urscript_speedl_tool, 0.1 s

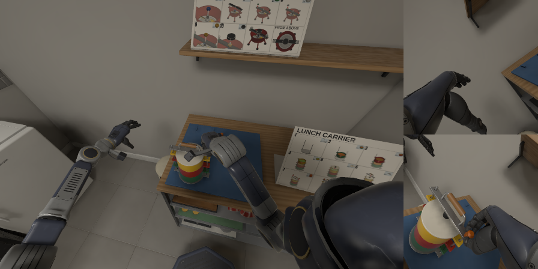R 22 496 375, -3 99 16, -25 -16 95, 10, tips 15 33 124, 22 57 125, 3 59 125, -13 53 122, -27 54 110. L -337 545 511, 16 80 57, -21 60 -77, 96, tips 15 12 123, 21 -106 124, 4 -106 125, -13 -107 122, -28 -104 102. Base. Camera 1563, 0 72 69, 100 0 0

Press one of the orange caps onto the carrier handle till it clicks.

speedl(in_tool([0.000, 0.000, 0.000, 0.00, 0.00, 0.00]), a=5) # right
rq_move(255) # right
set_thumb([0.001, 0.015, -0.011]) # right
set_index([0.005, -0.016, -0.013]) # right
set_middle([0.001, -0.008, -0.012]) # right
set_ring([0.000, 0.000, 0.000]) # right
set_little([0.000, 0.000, 0.000]) # right
speedl(in_tool([0.000, 0.000, 0.000, 0.00, 0.00, 0.00]), a=5) # left
rq_move(0) # left
set_thumb([0.000, 0.000, 0.000]) # left
set_index([0.000, 0.000, 0.000]) # left
set_middle([0.000, 0.000, 0.000]) # left
set_ring([0.000, 0.000, 0.000]) # left
set_little([0.000, 0.000, 0.000]) # left
set_base([0.000, 0.000, 0.00])
